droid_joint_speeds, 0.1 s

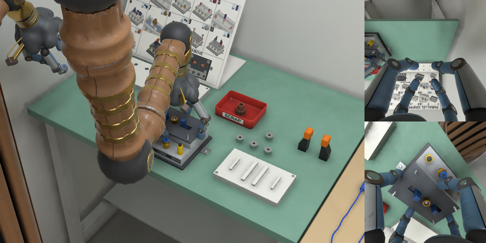R joints -27 5 -1 92 0 -98 -70, 519 -2 63, 0 0 -100, -15 99 0, 163, tips 0 -82 179, 49 5 177, 0 101 179, -60 5 178. L joints 9 -37 3 144 3 -79 -48, 380 304 221, 46 6 -88, -72 61 -33, 50, tips 0 35 179, 35 0 179, 0 -35 179, -34 0 179. Torso joints 645. Base. Camera -348 -800 1102, 56 50 -66, 67 -74 0

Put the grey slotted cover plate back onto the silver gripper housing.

[0.00, 0.00, 0.00, 0.00, 0.00, 0.00, 0.00, 0.24, -0.005, -0.033, -0.001, 0.041, -0.004, 0.019, 0.000, 0.060, 0.000, -0.041, -0.003, 0.014, 0.00, 0.00, 0.00, 0.00, 0.00, 0.00, 0.00, 0.75, 0.000, 0.000, 0.000, 0.000, 0.000, 0.000, 0.000, 0.000, 0.000, 0.000, 0.000, 0.000, 0.000, 0.000, 0.000, 0.00]
